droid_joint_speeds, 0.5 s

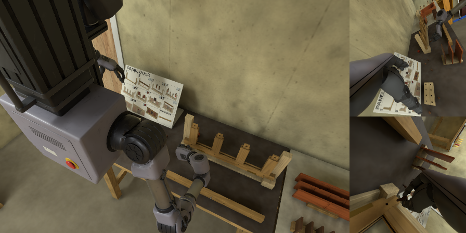R joints -17 22 87 -95 52 -7, 410 -213 105, 90 25 -37, -39 83 -40, 0, tips 14 35 124, 21 56 126, 5 45 64, -12 42 57, -28 39 52. L joints 22 41 107 -107 96 143, 440 260 374, 0 1 -100, -50 87 1, 96, tips 15 12 123, 26 -105 124, 5 -106 125, -16 -106 122, -40 -102 103. Torso joints 730. Base. Camera -253 -454 1141, 60 29 -74, 46 -89 2

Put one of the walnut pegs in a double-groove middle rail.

[0.00, 0.28, -0.28, 0.33, 0.04, -1.04, 1.00, 0.002, 0.001, -0.001, 0.000, 0.000, 0.000, 0.000, 0.002, -0.002, 0.000, 0.002, -0.002, -0.001, 0.002, -0.002, 0.00, 0.00, 0.00, 0.00, 0.00, 0.00, 0.00, 0.000, 0.000, 0.000, 0.000, 0.000, 0.000, 0.000, 0.000, 0.000, 0.000, 0.000, 0.000, 0.000, 0.000, 0.000, 0.000, 0.000, 0.000, 0.000]
